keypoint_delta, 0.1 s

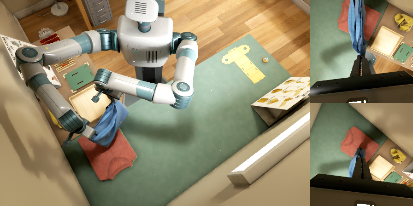R -325 1059 226, 0 100 0, -88 0 48, 4. L -213 1060 416, 0 100 0, -92 0 40, 6. Base. Camera 1452, 1 94 35, 100 -1 0

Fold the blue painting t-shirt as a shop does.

R500500500496500502504500498 L500500500504500498496500502 B500500500
